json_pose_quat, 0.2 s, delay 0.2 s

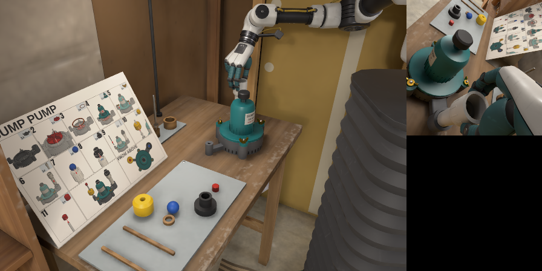R 389 -428 969, 0 0 -100, 55 84 -1, 40, tips 14 20 124, 24 76 125, 6 74 125, -10 40 58, -22 41 52. Base. Camera 441 643 1410, 6 -85 -52, -100 -7 0
{"arm": {"position": [0.389, -0.428, 0.969], "rotation": [0.001, -0.285, -0.958, 0.003], "gripper": 0.040, "thumb": [0.014, 0.020, 0.124], "index": [0.024, 0.076, 0.125], "middle": [0.006, 0.074, 0.125], "ring": [-0.010, 0.040, 0.058], "little": [-0.022, 0.041, 0.052]}, "base": [0.000, 0.000, 0.000]}

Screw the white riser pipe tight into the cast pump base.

{"arm": {"position": [0.389, -0.428, 0.968], "rotation": [-0.003, -0.468, -0.884, -0.001], "gripper": 0.039, "thumb": [0.013, 0.020, 0.124], "index": [0.024, 0.075, 0.125], "ring": [-0.010, 0.041, 0.057], "little": [-0.022, 0.041, 0.053]}}
